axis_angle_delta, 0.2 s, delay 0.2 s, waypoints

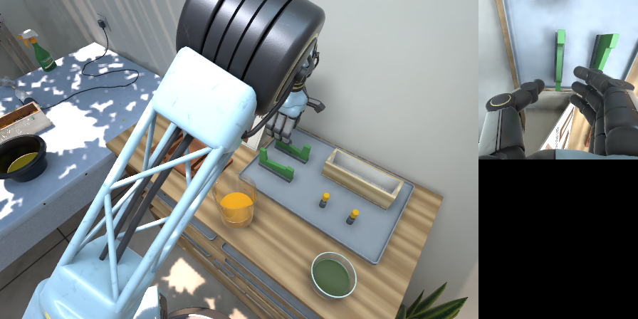R 582 -558 111, 0 0 -100, -59 81 0, 49, tips 0 -37 176, 30 35 178, 0 35 178, -30 35 178. Base. Camera -10 -265 756, 62 -13 -78, -25 -97 -4

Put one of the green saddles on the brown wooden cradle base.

position: -0.1 0.0 -3.4; gripper: 3.3; thumb: 0.0 1.2 -0.2; index: 0.0 -0.8 -0.1; middle: 0.0 -0.8 -0.1; ring: 0.0 -0.8 -0.1
base: 0.0 0.0 0.0
